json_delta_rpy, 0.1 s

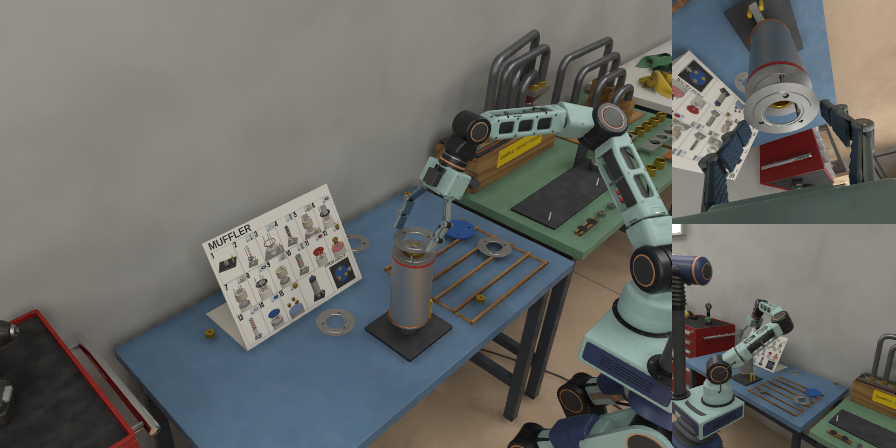R 483 322 316, 9 49 -87, -99 17 -1, 105. Base. Camera -238 1251 1144, 60 -56 -57, -68 -73 0

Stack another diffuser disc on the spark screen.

{"arm": {"position": {"x": -0.2, "y": 0.0, "z": -9.1}, "grip": 0.72}}
